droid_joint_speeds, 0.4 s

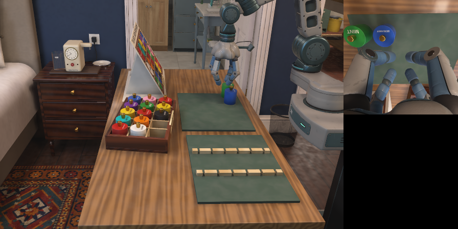R joints 82 -79 7 117 0 55 -47, 408 -181 126, 1 0 -100, 72 69 1, 34, tips 0 -27 158, 26 0 157, 0 26 158, -27 0 157. Torso joints 593. Base. Camera 684 1111 585, -5 -90 -43, -100 4 2

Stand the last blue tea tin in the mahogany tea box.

[0.21, 0.01, -0.09, 0.24, 0.02, -0.14, -0.27, 0.79, 0.000, 0.000, 0.000, 0.000, 0.000, 0.000, 0.000, 0.000, 0.000, 0.000, 0.000, 0.000, 0.000, 0.000, 0.000, 0.000]
